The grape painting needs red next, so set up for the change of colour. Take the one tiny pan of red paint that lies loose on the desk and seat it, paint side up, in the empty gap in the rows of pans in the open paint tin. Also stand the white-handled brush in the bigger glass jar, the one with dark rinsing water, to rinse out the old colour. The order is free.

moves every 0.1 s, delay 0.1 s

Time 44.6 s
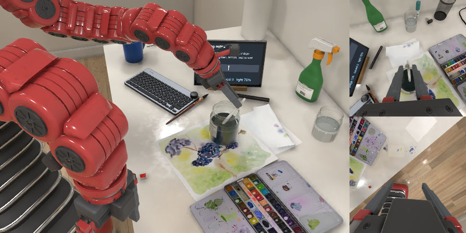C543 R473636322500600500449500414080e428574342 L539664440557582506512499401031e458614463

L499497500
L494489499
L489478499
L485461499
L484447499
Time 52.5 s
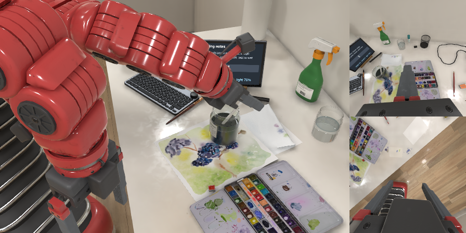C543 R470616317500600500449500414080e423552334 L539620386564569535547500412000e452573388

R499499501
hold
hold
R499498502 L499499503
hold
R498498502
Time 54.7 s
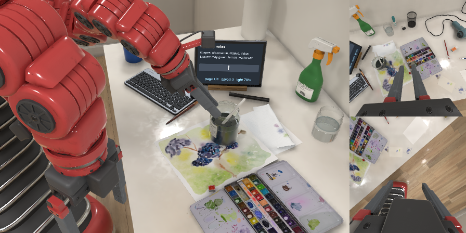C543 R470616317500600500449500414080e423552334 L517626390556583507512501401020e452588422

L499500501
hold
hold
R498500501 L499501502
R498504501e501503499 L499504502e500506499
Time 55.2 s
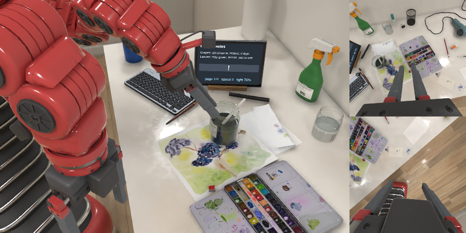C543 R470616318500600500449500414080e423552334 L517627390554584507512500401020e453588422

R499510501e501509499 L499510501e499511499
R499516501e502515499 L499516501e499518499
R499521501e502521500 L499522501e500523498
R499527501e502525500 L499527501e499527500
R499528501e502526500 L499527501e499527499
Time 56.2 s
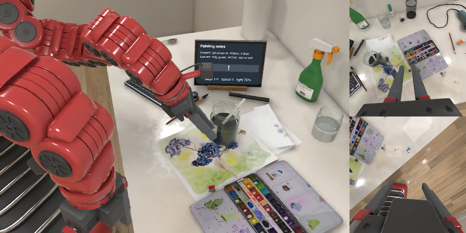C543 R470634318500600500449500414080e423568334 L517645390554584507512500401020e453604423

R499519501e502520499 L500519501e499521497
R499522501e502523499 L499522501e499524498
R499525501e502525500 L499525501e500527498
R499525501e502525500 L499525500e499527498
R499526501e502526500 L499525501e500527498
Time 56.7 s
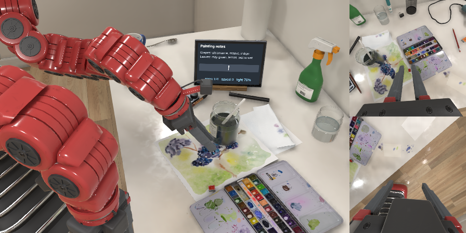C543 R470644318500600500449500414080e423577334 L517654390554584507512500401020e453614423

R499524501e502525499 L499524501e499526498
R499526501e502527500 L499526501e499527498
R499527501e502527499 L499527501e499529499
R499528501e502527500 L499528501e500529498
R499524501e502524499 L499524501e500526498
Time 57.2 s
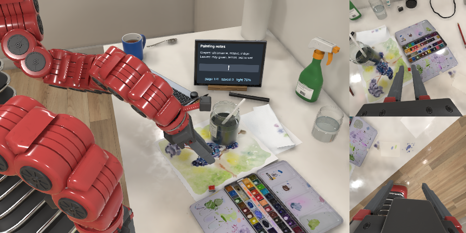C543 R470655318500600500449500414080e423588334 L517666390554584507512500401020e453625423

R499520501e502521499 L500520501e500523498
R499518501e502519499 L500517501e500521497
R499521501e502521499 L500521501e499523498
R499523500e502523499 L499523501e499525498
R499526500e502526499 L499526501e499527499
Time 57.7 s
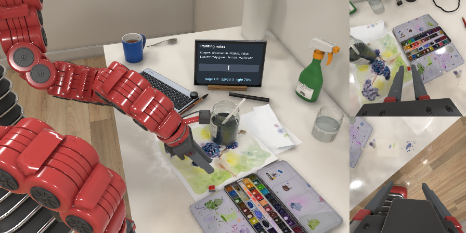C543 R470664318500600500449500414080e423598334 L517675390554584507512500401020e453634423

R499524501e502525500 L499524501e500526499
R499521501e502522500 L499521501e499522498
R499521501e502522500 L499522501e499524499
R499521501e502522499 L499521501e499524498
R499519501e502522500 L499519500e500524497
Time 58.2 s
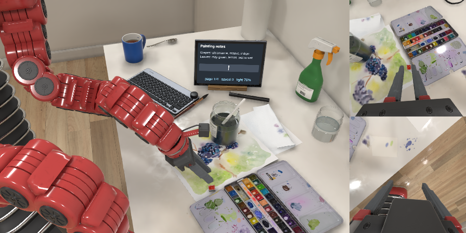C543 R470674318500600500449500414080e423608334 L517685390554584507512500401020e453644423

R500514501e502516500 L500514501e500518497
R499508501 L500508501
R499503501
hold
hold
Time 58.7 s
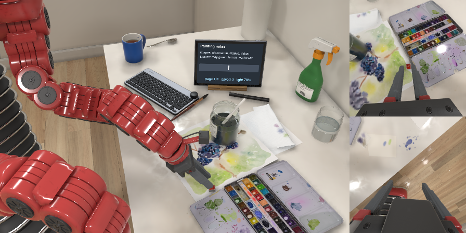C543 R470679318500600500449500414080e423614334 L517689390554584507512500401020e453651422

L499505501
L499509500
L499513500e501513498
L499512500e501515499
L500510501e501511499
L500509501e500509500
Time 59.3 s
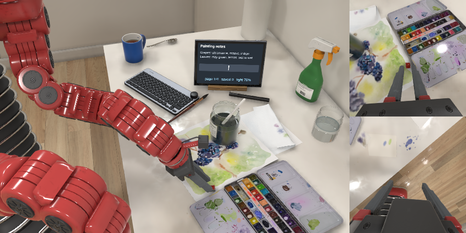C543 R470679318500600500449500414080e423614334 L517693390554584507512500401020e453654422

L500506501
hold
hold
L500500501
L499500501500500500480
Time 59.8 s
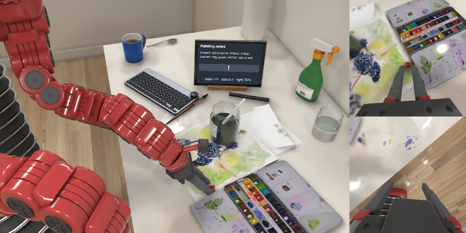C543 R470679318500600500449500414080e423614334 L517696390554584507512500401020e453656423

hold
hold
hold
hold
hold
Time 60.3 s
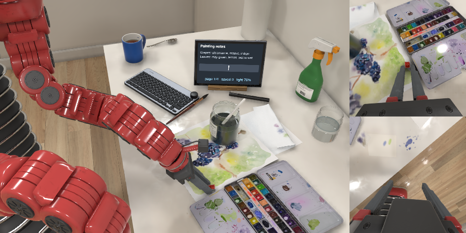C543 R470679318500600500449500414080e423614334 L517696390554584507512500401014e453656423

hold
hold
L500498500
hold
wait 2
L499497502
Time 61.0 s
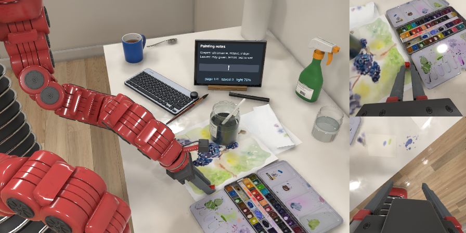C543 R470679318500600500449500414080e423614334 L517696390554584507512500401014e453656422

L499496505
L499495510
L499497514
L499500514
L499503511500500500514
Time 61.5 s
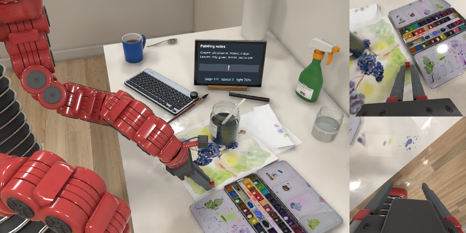C543 R470679318500600500449500414080e423614334 L517695392554584507512500401014e454656425

L499504507500500501511
hold
hold
L500499501500500500500
L502498501
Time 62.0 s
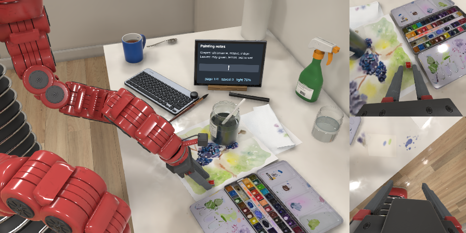C543 R470679318500600500449500414080e423614334 L517696394554584506512500401025e455657428

L504498502
L505498502
L506499502
hold
hold
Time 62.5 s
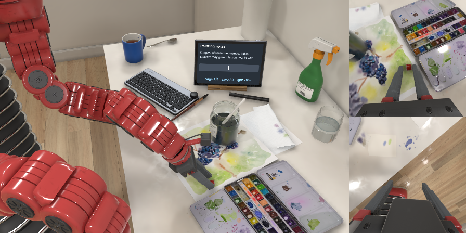C543 R470679318500600500449500414080e423614334 L519696395554584507512500401025e455656428

hold
hold
hold
L500499499
L500499497500499500475
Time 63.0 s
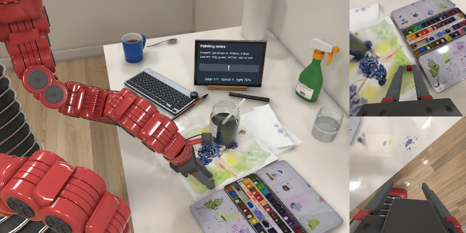C543 R470679318500600500449500414080e423614334 L519696395554584507512500401025e455656428

hold
hold
hold
hold
hold
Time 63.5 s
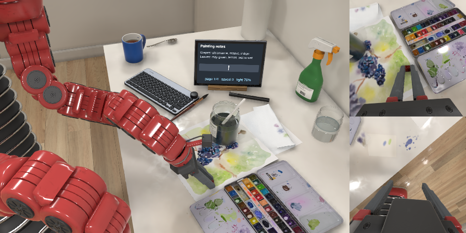C543 R470679318500600500449500414080e423614334 L519696394554584507513500401014e455656426

L500487501
L502476500500498499500
L512471495500493495500
L523475491501488492500
L530487488503484489500
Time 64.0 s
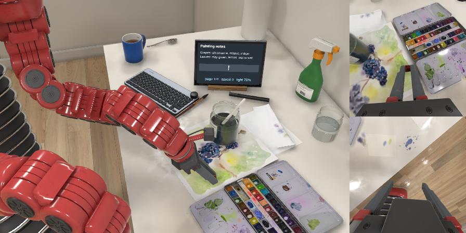C543 R470679318500600500449500414080e423614334 L521690393555583509516500401014e455653424

L531495488504483488500e480488430
L530501488505483487500e487488434
L529501488505484487500e497482443
L527500487505485488500
L521496487504490490500
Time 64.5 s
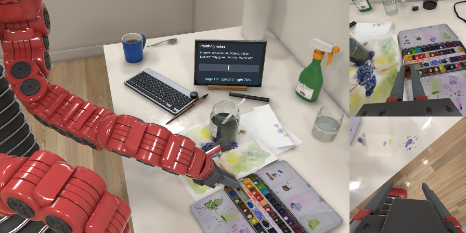C543 R470679318500600500449500414080e423614334 L535689389561574528541501409014e450646397

L512494490502495493500
hold
hold
L500498501
R500499501
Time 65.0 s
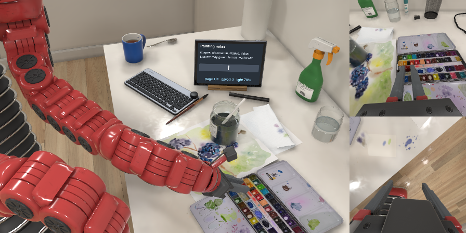C543 R470679317500600500449500414080e423614334 L539688386565568534547500412014e452640389

hold
L499500502
L499506502
L498511502
L499513502
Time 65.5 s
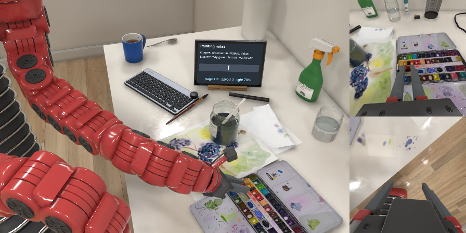C543 R470679317500600500449500414080e423614334 L539689386565568534547500412014e452640389

L499510502
L499506502
L498504501
L497502500
L496501500
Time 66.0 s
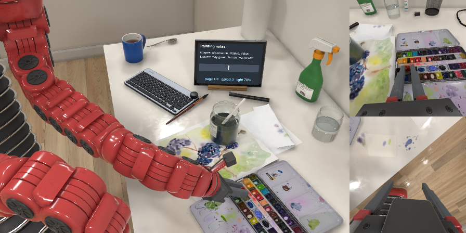C543 R470679317500600500449500414080e423614334 L539693386565568534547500412014e452643389

L496500500499501502500
L497500501497501504500
L499501502496500508500
L500501502494500511500
L500502501493500513500
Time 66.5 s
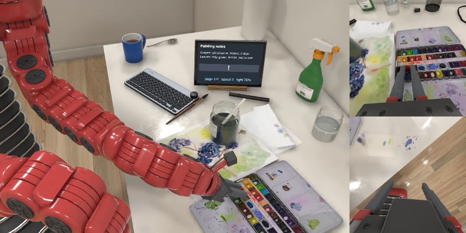C543 R470679317500600500449500414080e423614334 L538694386561572532547500412014e453641390

L499503501493500513500
R500499501 L499504501494500511500
L499505501496500509500
L499506501
hold
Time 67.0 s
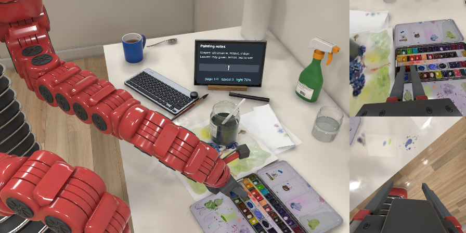C543 R470679317500600500449500414080e423614334 L539694386550583526547500412014e462627392

hold
hold
L499502501
L499498501
hold
hold
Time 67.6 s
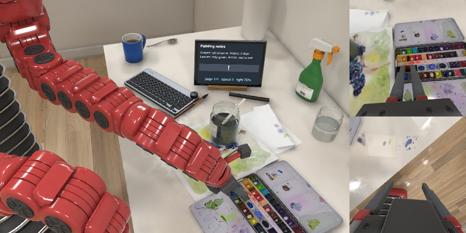C543 R470679317500600500449500414080e424614334 L539694386549583526547500412014e463626393

hold
hold
hold
hold
L498498502
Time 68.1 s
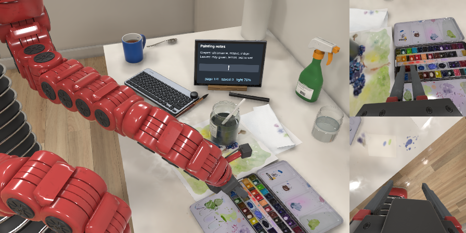C543 R470679317500600500449500414080e423614334 L539694385548584526547500411014e463625393

L498498503
hold
hold
hold
R499499501 L499499501501499498500
L499499501501499497500
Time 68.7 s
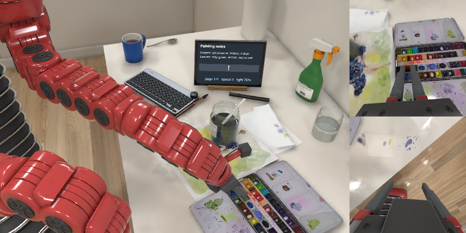C543 R470679317500600500449500414080e423614334 L538694386548584526547500412014e463625393

hold
L499499501501500498500
hold
L499499501
L499500501
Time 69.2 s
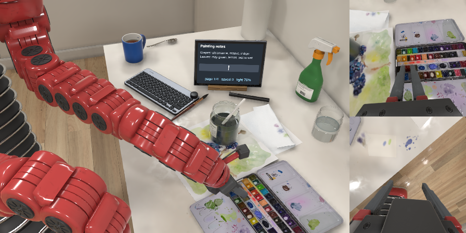C543 R470679317500600500449500414080e423614334 L538694386550582527547500412014e461627392

L498501501
hold
hold
L499499501
hold
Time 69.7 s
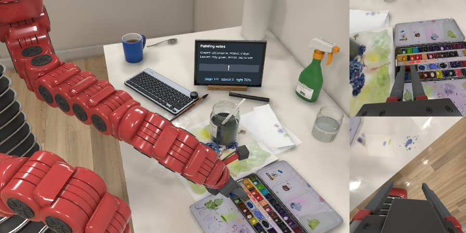C543 R470679317500600500449500414080e423614334 L538695386550582527547500412014e461627392

hold
hold
L499500501498500502500
L499501501497500504500
L499503502496500506500
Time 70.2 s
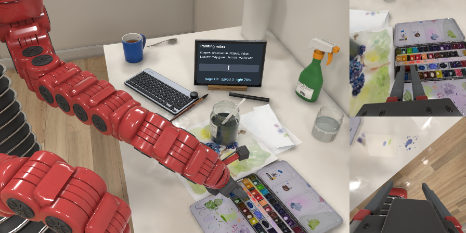C543 R470679317500600500449500414080e423614334 L538695385550582527547500412014e461627392

L499503502497500506500
L499502502497500505500
hold
L499500501499500501500
hold
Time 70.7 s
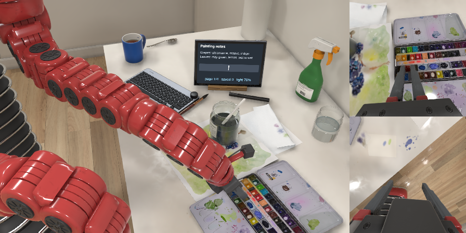C543 R470679317500600500449500414080e423614334 L538696386544587524547500412014e466625395

hold
hold
L499500502500500500515
L499500502500500500508
hold
hold
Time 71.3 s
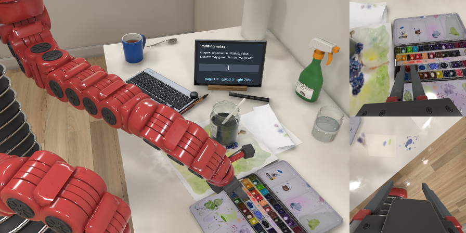C543 R470679318500600500449500414080e423614334 L538696385544587524548500412014e466626395

hold
hold
hold
hold
hold
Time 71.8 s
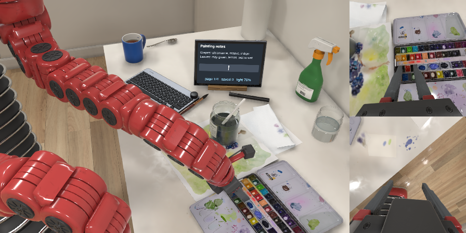C543 R470679317500600500449500414080e423614334 L538696385544587524547500412023e466626395

hold
L499492502
L499481501
L498467501
L495455500
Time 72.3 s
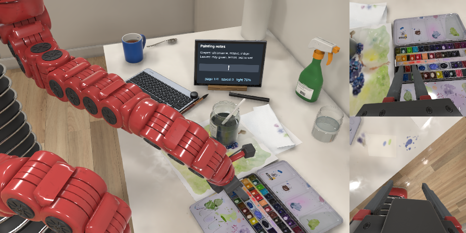C543 R470679317500600500449500414080e423614334 L539695386544587524548500412022e466624395

L492446499
L491437498
L491438499e493506495
L493447500
L493463500
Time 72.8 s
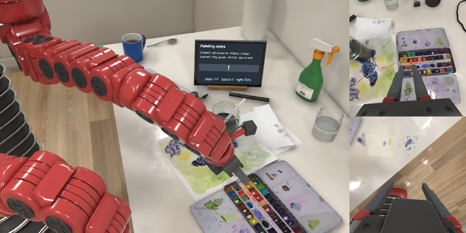C543 R470679317500600500449500414080e423614334 L537674384544586523547500412022e464605395

L492477499
hold
hold
hold
hold
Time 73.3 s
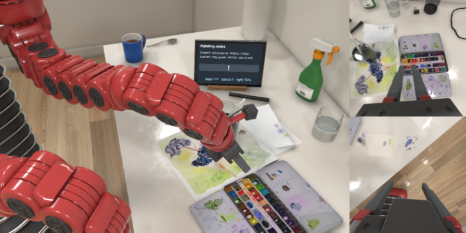C543 R470679318500600500449500414080e423615334 L535665384544587524547500412022e463612393

hold
hold
L498499501
hold
hold
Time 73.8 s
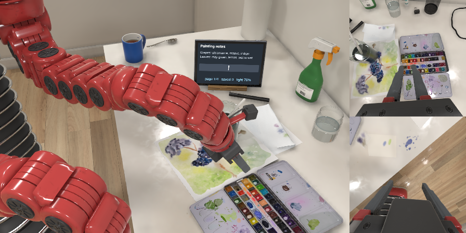C543 R470679317500600500449500414080e423615334 L535665384544587524548500412022e463611393

hold
hold
hold
hold
hold
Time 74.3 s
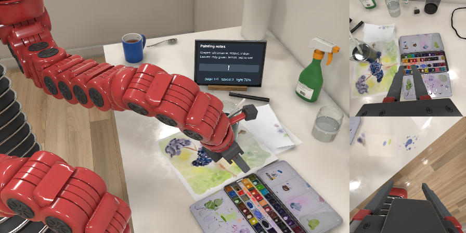C543 R470679317500600500449500414080e423615334 L535665384544587524548500412022e463612393

done
